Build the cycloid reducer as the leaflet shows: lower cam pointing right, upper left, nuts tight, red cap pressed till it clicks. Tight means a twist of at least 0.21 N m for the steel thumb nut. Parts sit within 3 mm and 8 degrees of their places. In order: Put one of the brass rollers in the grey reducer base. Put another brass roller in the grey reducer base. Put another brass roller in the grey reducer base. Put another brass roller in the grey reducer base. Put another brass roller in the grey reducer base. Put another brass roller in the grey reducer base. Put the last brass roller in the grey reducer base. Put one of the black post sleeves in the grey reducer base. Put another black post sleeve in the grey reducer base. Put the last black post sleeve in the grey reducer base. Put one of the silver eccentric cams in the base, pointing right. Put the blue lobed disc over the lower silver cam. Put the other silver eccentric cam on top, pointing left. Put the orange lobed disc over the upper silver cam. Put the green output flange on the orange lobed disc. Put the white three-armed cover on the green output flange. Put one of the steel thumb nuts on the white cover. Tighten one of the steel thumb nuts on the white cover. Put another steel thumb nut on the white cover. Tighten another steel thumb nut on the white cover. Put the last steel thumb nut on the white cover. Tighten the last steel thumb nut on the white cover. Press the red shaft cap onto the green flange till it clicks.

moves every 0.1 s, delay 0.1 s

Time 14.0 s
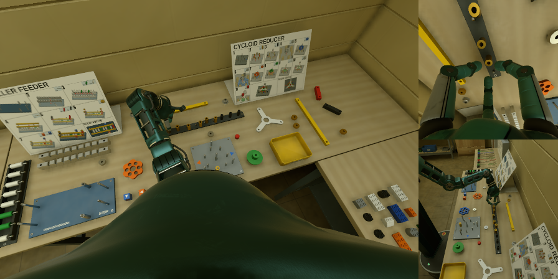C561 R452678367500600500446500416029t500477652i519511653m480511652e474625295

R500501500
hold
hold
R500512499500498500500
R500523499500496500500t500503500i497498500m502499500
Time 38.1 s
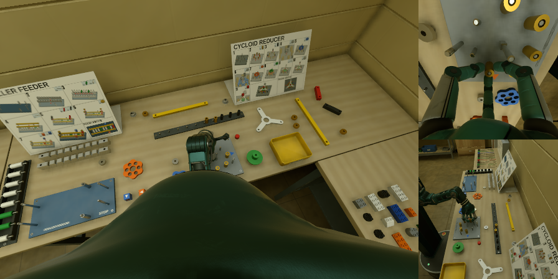C561 R496687332500600500478500402021t500482652i518511652m485509651e500646251

R500486500t500498500i499500500
R500476506500501500500
R500472523500504500500
R501475541499507500500t500498500i501501500m498501500
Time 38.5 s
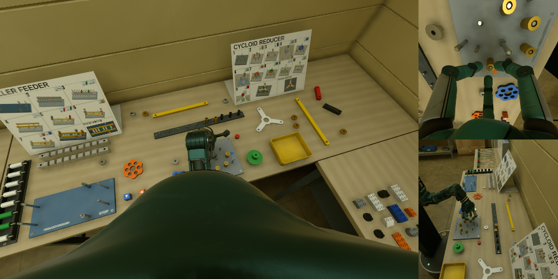C561 R496680334500600501477501403026t500479652i519511652m482510652e500646253

R502484553499509500500
R502493558500510500500
R502498560500510500500
R502500558500509499500
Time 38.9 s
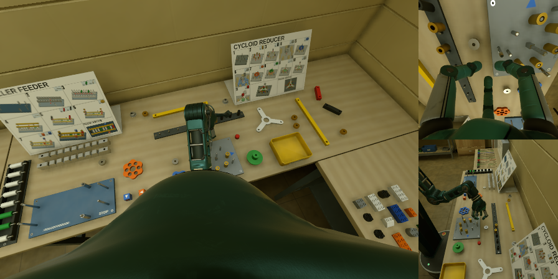C561 R497675356500600500464499407029t500477652i520511653m480511652e497641275

R502502555501509499500
R501505548502508500500
R501508533501505500500
R501509518501503500500
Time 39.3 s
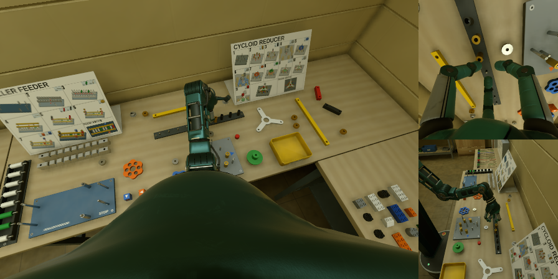C561 R498676378500600499453499412029t500477652i520511653m480511652e496629296

R500507508
R500503503
R500501501
R500501501
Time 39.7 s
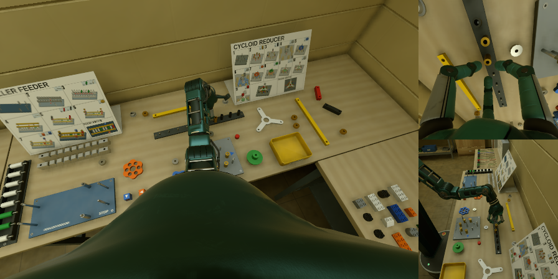C561 R498678381500600500452500413029t500477652i520511653m480511652e495626301

hold
hold
hold
R501511500
R502522500t500502500i497498500m502499500
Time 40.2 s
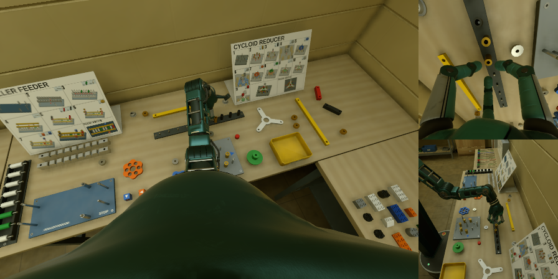C561 R498678382500600500452500412029t500477652i520511653m480511652e495626301

R502525500t500505500i495497500m504498500
R500520500
R500511500t500505500i495497500m504498500
R500504500t500505500i495497500m504498500
